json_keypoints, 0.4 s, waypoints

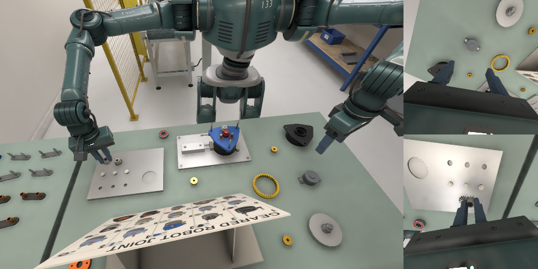R 491 -468 77, 1 0 -100, 47 -88 0, 15. L 490 234 186, -1 1 -100, 50 -86 -1, 73. Base. Camera 825 -118 605, -65 -3 -76, -4 100 -1
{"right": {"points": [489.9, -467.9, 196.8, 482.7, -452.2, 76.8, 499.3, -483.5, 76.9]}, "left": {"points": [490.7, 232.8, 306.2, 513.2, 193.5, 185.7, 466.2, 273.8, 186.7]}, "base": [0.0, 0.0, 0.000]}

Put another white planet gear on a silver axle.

{"right": {"points": [456.5, -331.8, 234.0, 448.4, -321.3, 114.0, 466.3, -342.3, 114.1]}, "left": {"points": [490.7, 232.9, 306.2, 513.2, 193.6, 185.7, 466.2, 273.9, 186.7]}, "base": [-0.1, -0.1, 0.000]}
